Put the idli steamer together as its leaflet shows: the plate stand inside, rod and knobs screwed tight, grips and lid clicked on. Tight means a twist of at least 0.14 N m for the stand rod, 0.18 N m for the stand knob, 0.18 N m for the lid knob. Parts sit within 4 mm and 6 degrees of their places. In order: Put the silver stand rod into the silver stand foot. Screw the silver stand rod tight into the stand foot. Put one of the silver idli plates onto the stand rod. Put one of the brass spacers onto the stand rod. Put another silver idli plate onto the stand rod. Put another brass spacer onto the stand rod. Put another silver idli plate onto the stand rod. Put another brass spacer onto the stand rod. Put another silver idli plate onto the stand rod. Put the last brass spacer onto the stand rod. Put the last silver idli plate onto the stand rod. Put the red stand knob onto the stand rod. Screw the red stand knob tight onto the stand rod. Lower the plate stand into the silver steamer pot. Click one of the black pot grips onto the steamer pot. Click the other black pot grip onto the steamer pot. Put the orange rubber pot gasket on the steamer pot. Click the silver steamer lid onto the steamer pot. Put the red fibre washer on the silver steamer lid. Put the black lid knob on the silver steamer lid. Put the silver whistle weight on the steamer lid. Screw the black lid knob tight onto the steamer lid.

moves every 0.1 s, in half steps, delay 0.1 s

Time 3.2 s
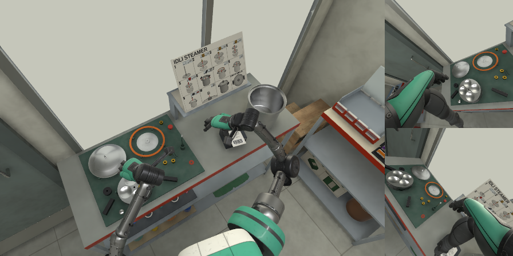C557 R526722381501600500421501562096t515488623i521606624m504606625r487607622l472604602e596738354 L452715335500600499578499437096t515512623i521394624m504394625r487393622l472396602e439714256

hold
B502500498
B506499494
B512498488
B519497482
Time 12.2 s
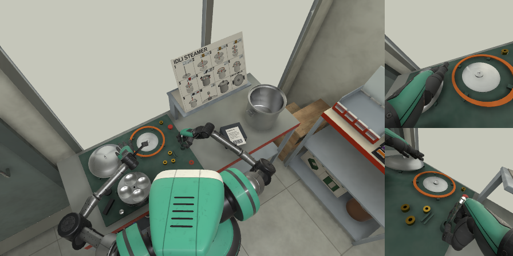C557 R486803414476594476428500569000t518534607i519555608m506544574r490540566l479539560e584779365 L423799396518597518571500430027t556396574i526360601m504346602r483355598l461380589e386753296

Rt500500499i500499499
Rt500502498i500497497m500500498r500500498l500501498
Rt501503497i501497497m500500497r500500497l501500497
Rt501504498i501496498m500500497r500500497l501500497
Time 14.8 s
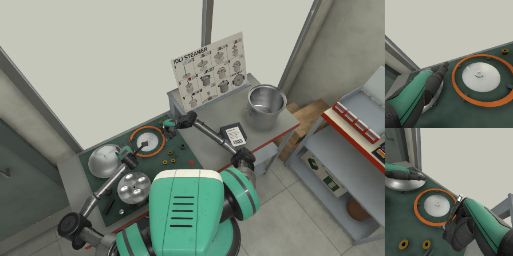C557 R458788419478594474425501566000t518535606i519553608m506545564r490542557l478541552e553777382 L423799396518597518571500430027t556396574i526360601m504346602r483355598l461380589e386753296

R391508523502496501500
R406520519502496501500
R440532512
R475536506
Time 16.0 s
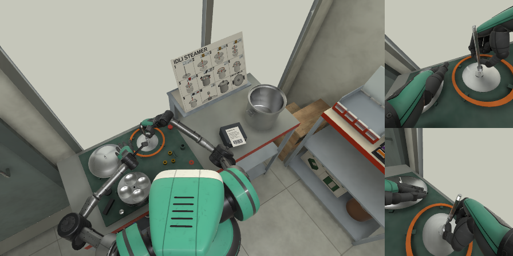C557 R434795424478594474422499563000t518535606i519553608m506545564r490542557l478541552e535775383 L423799396518597518571500430027t556396574i526360601m504346602r483355598l461380589e386753296

R501506498498500508500
R498506499
R501508498
R501508498
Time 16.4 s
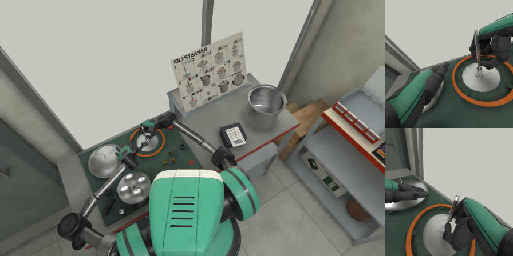C557 R434797423473592473422495563000t517535607i519553608m506545564r490542557l478541552e537778381 L423799396518597518571500430027t556396574i526360601m504346602r483355598l461380589e386753296

R500508500
R500508500
R500508500
hold
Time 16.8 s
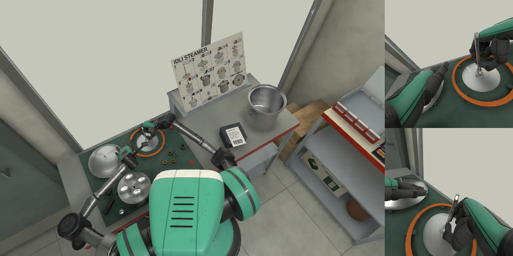C557 R434798423472592473422495563000t517535606i519552608m506545564r490542557l478541552e537778381 L423799395518597518571500430027t556396574i526360601m504346602r483355598l461380589e386753296

R500506500500500500500
hold
hold
hold
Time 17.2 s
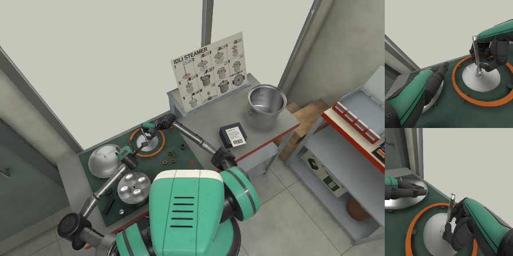C557 R434799423472592473422495563000t517535607i519552608m506545564r490542557l478541552e538778381 L423799396518597518571500430027t556396574i526360601m504346602r483355598l461380589e386753296

hold
hold
hold
R500490500
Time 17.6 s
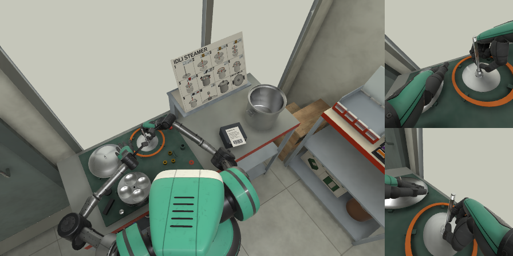C557 R434799423472592473422495563000t517535607i519552608m506545564r490542557l478541552e538778381 L423799396518597518571500430027t556396574i526360601m504346602r483355598l461380589e386753296

R500482500
R500480500
R501484498
R501490498t501505498i501495497
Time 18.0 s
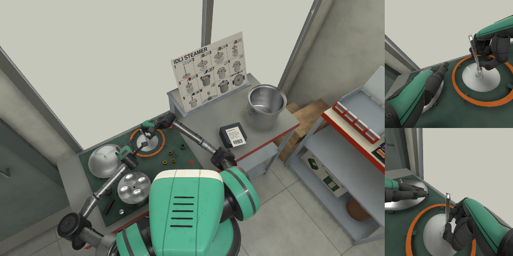C557 R434796423472592473422495563000t517535607i519552608m506545564r490542557l478541552e537777381 L423799396518597518571500430027t556396574i526360601m504346602r483355598l461380589e386753296

R502496501
Rt500504498
hold
Rt500503499
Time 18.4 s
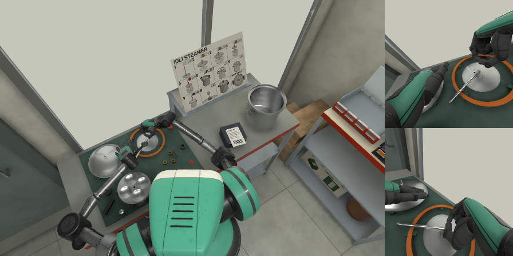C557 R434795423472592473422495563000t518538605i520549607m506545564r490542557l478541552e537777382 L423799396518597518571500430027t556396574i526360601m504346602r483355598l461380589e386753296

hold
hold
Rt500503499
hold
